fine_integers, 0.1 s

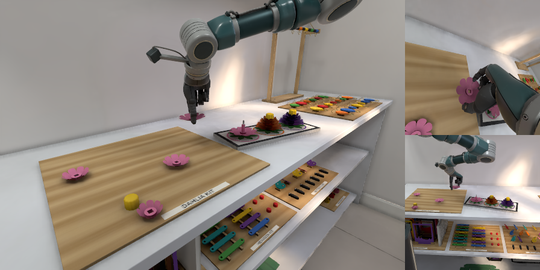R 474 -319 100, -1 -1 -100, 66 -75 0, 41, tips 14 6 124, 15 81 125, 6 44 68, -10 42 60, -22 40 55. Base. Camera 100 158 261, 54 -77 -35, -82 -57 -2
47369,-31850,10008,29377,11070,-164,4131,1400,586,12434,1541,8065,12549,628,4369,6799,-957,4153,6033,-2155,4008,5527,0,0,0

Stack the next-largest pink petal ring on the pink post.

44629,-35626,9932,29411,11009,-247,2684,1500,886,12534,1489,7806,12529,626,4370,6789,-960,4162,6008,-2136,4011,5533,1,2,4
